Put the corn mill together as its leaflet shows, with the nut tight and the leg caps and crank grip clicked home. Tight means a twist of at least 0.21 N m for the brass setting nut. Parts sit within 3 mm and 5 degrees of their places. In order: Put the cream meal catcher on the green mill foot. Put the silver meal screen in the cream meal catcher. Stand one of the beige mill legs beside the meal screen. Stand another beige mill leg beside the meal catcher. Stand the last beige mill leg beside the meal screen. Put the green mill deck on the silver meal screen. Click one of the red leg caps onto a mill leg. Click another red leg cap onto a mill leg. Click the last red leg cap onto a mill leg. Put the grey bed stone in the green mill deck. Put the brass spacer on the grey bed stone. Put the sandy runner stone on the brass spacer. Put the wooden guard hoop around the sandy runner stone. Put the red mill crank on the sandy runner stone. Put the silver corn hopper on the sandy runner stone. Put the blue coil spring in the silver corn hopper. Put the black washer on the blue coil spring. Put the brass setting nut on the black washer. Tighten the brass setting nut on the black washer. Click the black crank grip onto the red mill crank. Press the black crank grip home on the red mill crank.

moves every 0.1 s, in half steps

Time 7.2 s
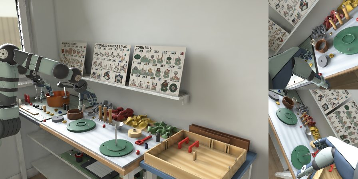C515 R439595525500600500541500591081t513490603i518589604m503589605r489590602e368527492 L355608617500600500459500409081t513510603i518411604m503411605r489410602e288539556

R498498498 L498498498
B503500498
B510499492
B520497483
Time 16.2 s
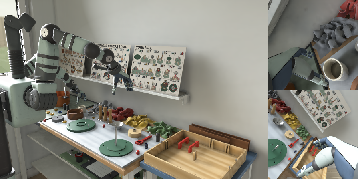C515 R483575522500600500569500572081t513490603i518589604m503589605r489590602e406507515 L392644702500600500444500417078t513506605i520415606m505416605r492466556e338550643

L501506482500528500500t500499500i500501500
L503508479498530500500t500495501i500502500m500503500r500500499
L503508479498530500500t500499500i501500500m500501500r500500499
L503508479500532500500i501500500r501500500
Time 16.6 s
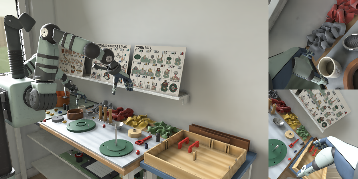C515 R483575522500600500569500572081t513490603i518589604m503589605r489590602e406507515 L393646698500600500428500430074t513503605i520417605m505417605r492466555e336551644

L503510479500530500500i500499500m500499500r500500501e486514510
L501512482500526498500e489518510
L500518486500522498500e497520509
L500524490500514500500e503522508
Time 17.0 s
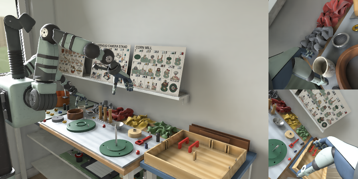C515 R483575522500600500569500572081t513490603i518589604m503589605r489590602e406507515 L393649695500600500416500446076t513505605i520416605m505417605r492466556e334553646

L499528494i500501500e507524507
L499526496
L500518498
L500506500
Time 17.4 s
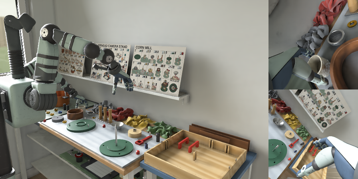C515 R483575522500600500569500572081t513490603i518589604m503589605r489590602e406507515 L393655694500600500415500447075t513505605i520417605m505417605r492466556e335557647

L498502498
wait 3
Lt500499500i500501500m500502500
Lt500496500i500505500m500505500
Lt500496500m500505500
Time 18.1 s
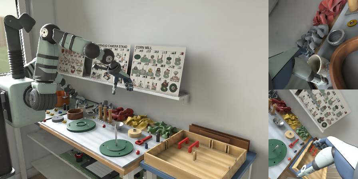C515 R483575522500600500569500572081t513490603i518589604m503589605r489590602e406507515 L393655694500600500415500447072t513503605i520418606m505418605r492466556e335557647

Lt500496500i500504500m500505500
Lt500496500i500504500m500505500
Lt500496500i500504500m500505500
Lt500496500i500504500m500505500
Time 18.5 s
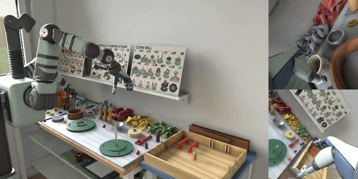C515 R483575522500600500569500572081t513490603i518589604m503589605r489590602e406507515 L393655694500600500415500447061t513498605i520424606m505425605r492466556e335557647

Lt500496500i500504500m500505500
Lt500496500i500504500m500499500
Li500504500m500499500
Lt500500499i500504500m500498500
Lt500497500i500501500m500503500r500500499
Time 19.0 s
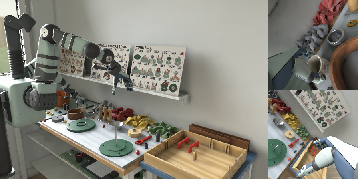C515 R483575522500600500569500572081t513490603i518589604m503589605r489590602e406507515 L393655694500600500415500447055t513495604i520429606m505426605r492466556e335557647

Lt500489500i500505500m500507499r500500498
Lt501480499i499508500m500511499r500500497
Lt501480498i499509499
Lt501479497i499511499m500511498r500500498
Lr500500498
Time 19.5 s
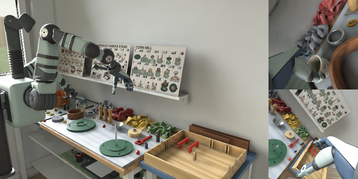C515 R483575522500600500569500572081t513490603i518589604m503589605r489590602e406507515 L393655694500600500415500447051t513493605i520430605m505429605r492466552e335557647

Lr500500498
Lr500500498
L500496498
L500486498r500500498
L500474498
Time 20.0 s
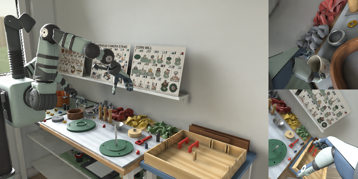C515 R483575522500600500569500572081t513490603i518589604m503589605r489590602e406507515 L393654694500600500415500447051t513493604i520430605m505429605r492466550e335557647

L500456498
L500440498r500499498
L503426491
L505420481
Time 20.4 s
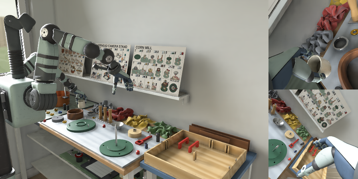C515 R483575522500600500569500572081t513490603i518589604m503589605r489590602e406507515 L394641693500600500415500447051t513493604i520430605m505429605r492465548e333549644

L507436458500504500500
L510458436500506500500r500499499
L511480419500506500500
L514490413500506500500
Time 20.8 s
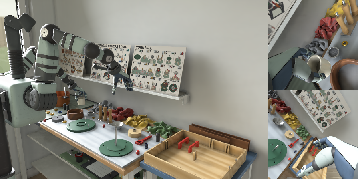C515 R483575522500600500569500572081t513490603i518589604m503589605r489590602e406507515 L396634680500600500413500450051t513493604i520430605m505429605r492464547e331538639

L514498411500506500500
L516500412500508500500
L514502415500508500500
L512500415500506500500
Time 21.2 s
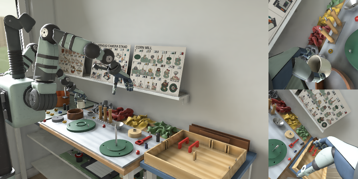C515 R483575522500600500569500572081t513490603i518589604m503589605r489590602e406507515 L399634662500600500411500455051t513492604i520430605m505429605r492464547e333533634

L512502413498506500500
L514500413500506500500
L516502410500506500500e527488479
L518500412500506500500
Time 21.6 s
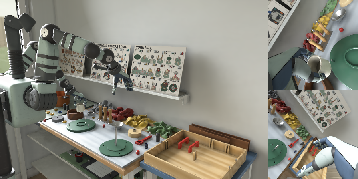C515 R483575522500600500569500572081t513490603i518589604m503589605r489590602e406507515 L403635644500600500409500458051t513492604i520430605m505429605r492464547e338529629

L518500412500506500500
L516500410500508500500
L512512415
L510526425500506500500
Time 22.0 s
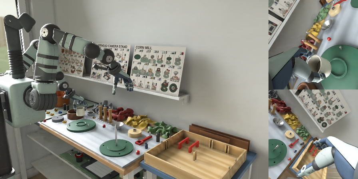C515 R483575522500600500569500572081t513490603i518589604m503589605r489590602e406507515 L406637626500600500407500462051t513492604i520430605m505429605r492464547e346527623

L507544454
L503552483
L500546500
L496532503
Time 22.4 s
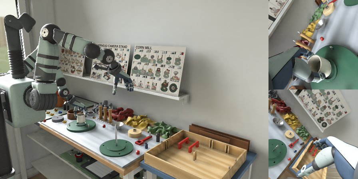C515 R483575522500600500569500572081t513490603i518589604m503589605r489590602e406507515 L407646623500600500407500464051t513492604i520430605m505429605r492464547e355533623

L496516501
L496504499
hold
hold
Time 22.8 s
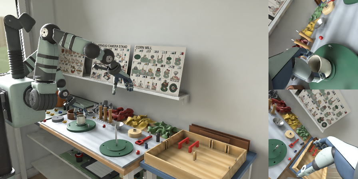C515 R483575522500600500569500572081t513490603i518589604m503589605r489590602e406507515 L407648623500600500407500464051t513492604i520430605m505429605r492464547e356535624

hold
hold
hold
L498498500
L496498503
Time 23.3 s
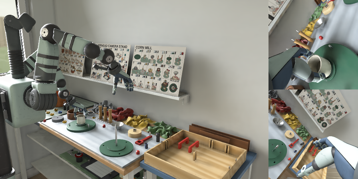C515 R483575522500600500569500572081t513490603i518589604m503589605r489590602e406507515 L407648623500600500407500464051t513492604i520430605m505429605r492464547e356535624

hold
hold
hold
L500500498
L499502494
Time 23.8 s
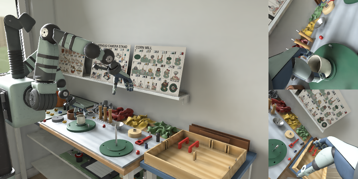C515 R483575522500600500569500572081t513490603i518589604m503589605r489590602e406507515 L407648623500600500407500464051t513492604i520430605m505429605r492464547e356535624

L499506494500498500500
L499506496
L500506498
L498504498
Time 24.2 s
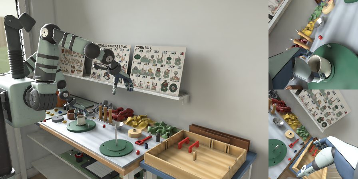C515 R483575522500600500569500572081t513490603i518589604m503589605r489590602e406507515 L407649622500600500407500463051t513492604i520430605m505429605r492464547e357537624

L498504498
L498504498
L498504498
L498498498
